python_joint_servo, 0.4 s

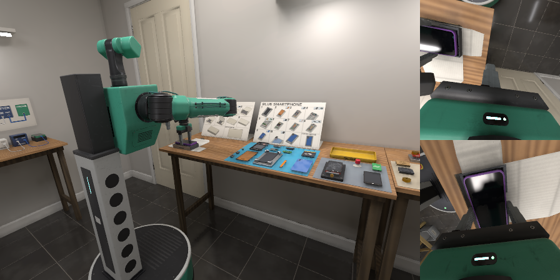R joints 83 18 -96 106 -99 84 0, 483 11 43, 0 0 -100, 100 -1 0, 74. L joints 104 46 -109 118 94 -78 70, 502 190 122, 0 0 -100, 1 100 0, 0. Torso joints 584. Base. Camera -536 -947 449, 77 57 -28, 57 -82 -7
right.servo_j([1.449, 0.319, -1.678, 1.858, -1.726, 1.466, -0.007])
right.gripper.move(0.074)
left.servo_j([1.816, 0.797, -1.899, 2.059, 1.649, -1.357, 1.220])
left.gripper.move(0.000)
torso.move(0.584)
base.move(0.000, 0.000, 0.000)

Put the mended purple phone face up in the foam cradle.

right.servo_j([1.435, 0.317, -1.689, 1.852, -1.742, 1.455, -0.008])
right.gripper.move(0.072)
